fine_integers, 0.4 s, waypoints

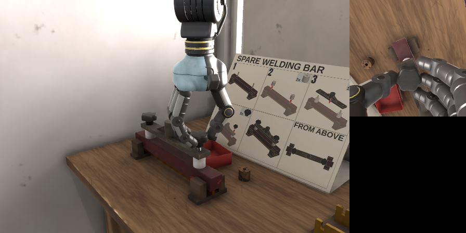R 597 -507 150, 0 0 -100, -8 100 0, 35, tips 0 -28 176, 30 22 177, 0 30 179, -30 22 177. Camera -69 -401 426, 94 -7 -33, -9 -100 -3
59724,-50698,14952,1256,-31388,-11,3491,0,-2848,17559,3034,2229,17706,0,2973,17890,-3034,2175,17724

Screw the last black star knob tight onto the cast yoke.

59725,-50696,14152,1242,-31385,12,2039,0,-2399,17459,3034,2330,17706,0,2136,17657,-3034,2275,17724
